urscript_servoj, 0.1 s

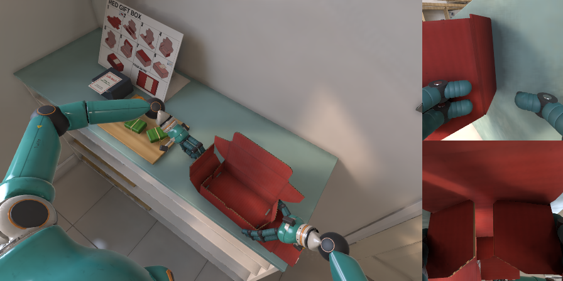R joints 64 72 -56 103 120 -45 -150, 490 -134 850, 8 76 -64, -99 11 0, 126, tips 0 -80 143, 12 71 146, -12 78 144. L joints 70 69 -58 89 135 -54 -88, 525 148 875, 2 -83 -56, 17 56 -81, 44, tips 0 32 130, 12 -30 130, -12 -29 130. Torso joints 430. Base. Camera 158 -110 1645, 49 29 -82, 59 -80 7
servoj([1.1228, 1.2544, -0.9750, 1.7929, 2.0941, -0.7812, -2.6264]) # right
rq_move(0) # right
set_thumb([0.000, -0.080, 0.143]) # right
set_index([0.012, 0.071, 0.146]) # right
set_middle([-0.012, 0.078, 0.144]) # right
servoj([1.2136, 1.2089, -1.0060, 1.5610, 2.3579, -0.9388, -1.5301]) # left
rq_move(166) # left
set_thumb([0.000, 0.032, 0.130]) # left
set_index([0.012, -0.030, 0.130]) # left
set_middle([-0.012, -0.029, 0.130]) # left
set_torso([0.430])
set_base([0.000, 0.000, 0.0000])

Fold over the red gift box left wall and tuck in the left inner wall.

servoj([1.1315, 1.2366, -0.9783, 1.7929, 2.0920, -0.7823, -2.6272]) # right
rq_move(12) # right
set_thumb([0.000, -0.066, 0.148]) # right
set_index([0.012, 0.062, 0.149]) # right
set_middle([-0.012, 0.077, 0.144]) # right
servoj([1.2561, 1.1898, -1.0472, 1.6504, 2.2970, -0.8232, -1.4777]) # left
rq_move(162) # left
set_thumb([0.000, 0.032, 0.129]) # left
set_index([0.012, -0.031, 0.131]) # left
set_middle([-0.012, -0.031, 0.131]) # left
set_base([0.000, 0.000, -0.0004])
